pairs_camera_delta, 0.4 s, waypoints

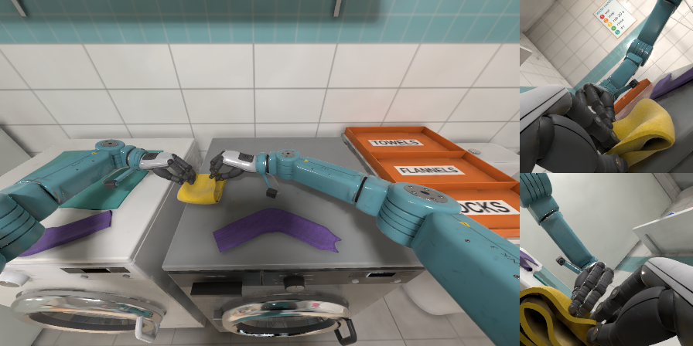R -136 7 527, -74 45 50, -66 -63 -42, 0, tips 15 37 126, 22 52 126, 4 50 126. L -217 23 532, 65 60 47, -76 47 45, 5, tips 15 -32 125, 22 -52 126, 7 -53 127. Base. Head 0 40. Camera 394, 0 -76 -65

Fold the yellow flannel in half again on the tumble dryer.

R: position x=+3 y=-3 z=+3 thumb thumb_x=+4 thumb_y=+38 thumb_z=-19 index index_x=-3 index_y=-26 index_z=-13 middle middle_x=+1 middle_y=-13 middle_z=-8 | L: position x=+0 y=+0 z=+0 grip=-5 thumb thumb_x=+4 thumb_y=-38 thumb_z=-18 index index_x=-4 index_y=+25 index_z=-13 middle middle_x=-3 middle_y=+14 middle_z=-8 | base forward=+0 left=+0 turn_left=+0.0 | head pan=+0.1 tilt=+0.0
